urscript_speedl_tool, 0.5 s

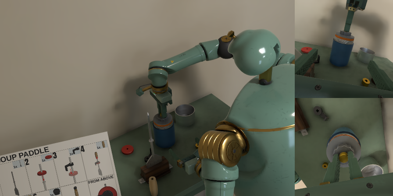R -48 1063 1343, 0 100 0, -44 0 90, 18. L 31 1113 1181, -45 0 89, 89 0 45, 110. Base. Camera 1223, -6 59 81, 99 10 0

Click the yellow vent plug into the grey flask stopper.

speedl(in_tool([0.000, 0.000, 0.014, 0.00, 0.00, 0.00]), a=5) # right
rq_move(254) # right
speedl(in_tool([0.000, 0.000, 0.000, 0.00, 0.00, 0.00]), a=5) # left
rq_move(0) # left
set_base([0.000, 0.000, 0.000])
